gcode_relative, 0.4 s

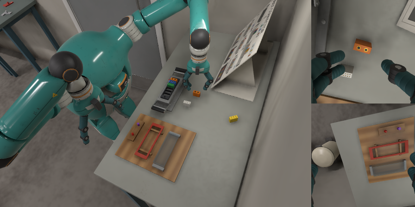R 373 -233 260, 0 0 -100, 0 100 0, 126, tips 0 -75 146, 12 74 147, -12 74 147. L 476 175 72, 1 -11 -99, 92 39 -3, 51, tips 0 35 146, 12 -34 146, -12 -34 147. Base. Camera 785 -373 793, -45 42 -79, 80 58 -15

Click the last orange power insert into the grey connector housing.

T2 G91 G1 X0.0 Y-0.7 Z-33.5 A0.0 B-0.1 C0.8 S43.3
T2 M100 (thumb) 0.0 -4.7 -0.5
T2 M100 (index) 0.0 3.6 0.1
T2 M100 (middle) 0.0 4.1 0.0
